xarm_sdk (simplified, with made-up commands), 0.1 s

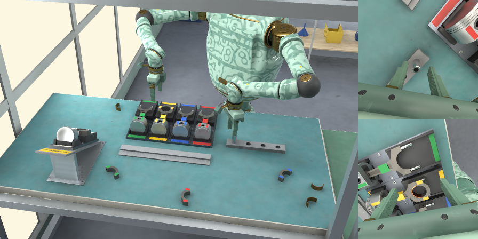R 438 -158 129, -1 0 -100, -84 -54 0, 88. L 332 241 89, 0 0 -100, -40 -92 0, 42. Base. Camera 1468 1191 1152, -54 -62 -57, -76 65 1
right.set_servo_cartesian([437.6, -157.9, 129.2, 179.8, 0.3, -57.6])
right.set_gripper_position(682)
left.set_servo_cartesian([331.5, 241.0, 88.7, 179.9, -0.1, -23.4])
left.set_gripper_position(323)
base.move(0.0, 0.0, 0.0)

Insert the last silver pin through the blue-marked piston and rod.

right.set_servo_cartesian([437.5, -157.6, 129.2, 179.8, 0.3, -57.6])
left.set_servo_cartesian([324.1, 244.6, 81.3, 179.9, -0.1, -23.2])
base.move(0.0, 0.1, 0.0)
